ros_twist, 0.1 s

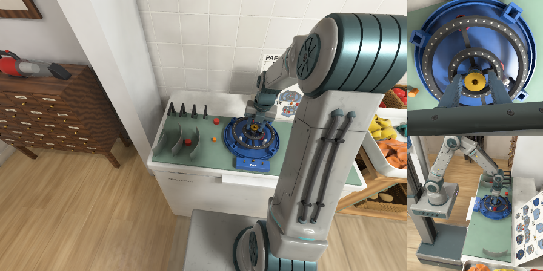R 514 8 96, 1 0 -100, -16 -99 0, 41. Base. Camera -2 160 660, 62 8 -78, 13 -99 0

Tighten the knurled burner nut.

twist: {linear: {x: 0.000, y: 0.000, z: 0.000}, angular: {x: 0.00, y: 0.00, z: 2.12}}
gripper: {position: 0.041}
cmd_vel: {linear: {x: 0.000, y: 0.000}, angular: {z: 0.00}}
